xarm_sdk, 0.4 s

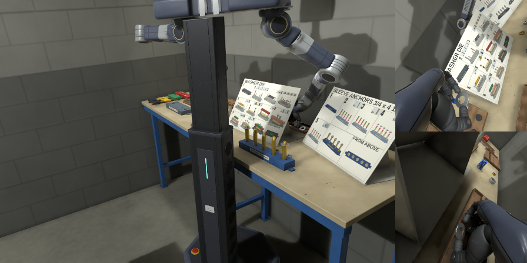R 447 -197 9, -3 2 -100, 45 89 0, 23, tips 16 20 107, 17 73 108, 6 44 74, -10 40 66, -21 39 60. L 375 209 308, 0 0 -100, -34 94 0, 16, tips 17 -25 107, 17 -68 108, 6 -44 67, -10 -42 60, -22 -40 54. Base. Camera -1089 -571 595, 78 51 -35, 52 -85 -8
right.set_servo_cartesian([447.1, -197.2, 9.0, 179.9, -2.0, 153.3])
right.set_gripper_position(203)
right.move_thumb(15.9, 20.4, 107.0)
right.move_index(16.5, 73.2, 107.8)
right.move_middle(6.0, 43.6, 74.0)
right.move_ring(-9.6, 40.2, 65.9)
right.move_little(-20.8, 39.1, 59.7)
left.set_servo_cartesian([375.2, 209.4, 307.7, 179.9, -0.2, -160.0])
left.set_gripper_position(141)
left.move_thumb(16.9, -24.9, 106.6)
left.move_index(17.1, -67.7, 107.9)
left.move_middle(6.0, -43.9, 67.4)
left.move_ring(-9.8, -41.6, 60.0)
left.move_little(-21.8, -40.0, 54.3)
base.move(0.0, 0.0, 0.0)

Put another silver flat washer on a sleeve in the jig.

right.set_servo_cartesian([447.1, -197.1, 7.8, 179.9, -2.0, 153.3])
right.set_gripper_position(146)
right.move_thumb(16.9, 25.4, 106.0)
right.move_index(16.5, 68.7, 107.8)
right.move_middle(6.3, 43.7, 74.3)
right.move_ring(-9.6, 39.6, 65.2)
right.move_little(-20.6, 39.0, 59.8)
left.set_servo_cartesian([375.2, 209.5, 307.7, 179.9, -0.2, -160.0])
left.set_gripper_position(116)
left.move_thumb(16.8, -26.1, 105.6)
left.move_index(17.2, -63.6, 106.3)
left.move_middle(6.0, -44.4, 67.0)
left.move_ring(-9.9, -41.6, 60.0)
left.move_little(-21.6, -40.0, 53.5)
